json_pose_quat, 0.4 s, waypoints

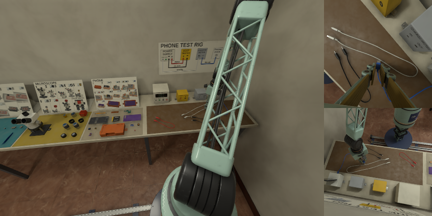R 345 -722 63, 1 0 -100, 7 -100 0, 16. Base. Camera 40 154 831, 53 -49 -69, -68 -73 0
{"arm": {"position": [0.345, -0.722, 0.063], "rotation": [0.001, 0.999, 0.035, 0.004], "gripper": 0.016}, "base": [0.000, 0.000, 0.000]}

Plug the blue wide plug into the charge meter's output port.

{"arm": {"position": [0.383, -0.783, 0.076], "rotation": [0.003, 0.975, -0.221, 0.015], "gripper": 0.000}}
